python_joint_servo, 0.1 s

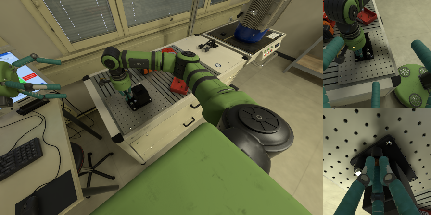R joints 78 29 -78 86 -101 95 -32, 525 -122 59, 0 0 -100, 100 -5 0, 10. L joints 63 31 -30 93 -65 90 -15, 465 43 305, -17 -89 -43, -92 -2 39, 102. Torso joints 755. Camera 107 -43 521, 45 -34 -83, -60 -80 0
right.servo_j([1.358, 0.502, -1.361, 1.494, -1.769, 1.658, -0.557])
right.gripper.move(0.010)
left.servo_j([1.104, 0.541, -0.517, 1.618, -1.138, 1.562, -0.263])
left.gripper.move(0.102)
torso.move(0.755)

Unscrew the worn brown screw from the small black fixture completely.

right.servo_j([1.347, 0.500, -1.344, 1.494, -1.780, 1.669, -0.263])
right.gripper.move(0.024)
